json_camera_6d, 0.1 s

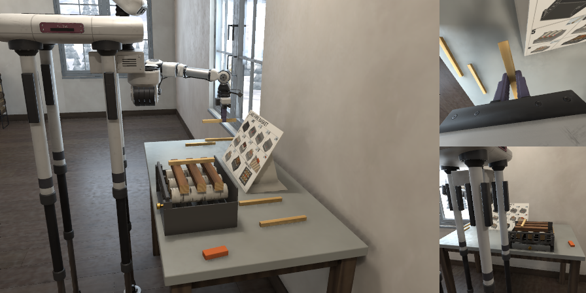R 20 -143 1849, -2 94 33, 22 33 -92, 15. Base. Camera 1424, 2 -95 -32
{"arm": {"position": [0.020, -0.143, 1.849], "rotation": [0.975, -0.058, 0.214, 0.221, 0.325, -0.919], "gripper": 0.015}, "base": [0.000, 0.000, 0.000]}

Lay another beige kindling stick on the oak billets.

{"arm": {"position": [0.035, -0.141, 1.792], "rotation": [0.975, -0.057, 0.215, 0.222, 0.321, -0.921], "gripper": 0.007}, "base": [0.000, 0.000, 0.000]}
